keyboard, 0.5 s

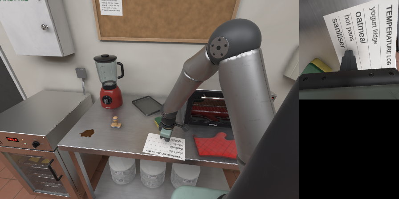R 104 566 532, 6 98 16, -36 18 -91, 0. Base. Camera 579, 1 51 86, 100 -1 0

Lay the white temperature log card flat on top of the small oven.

> a39 s15
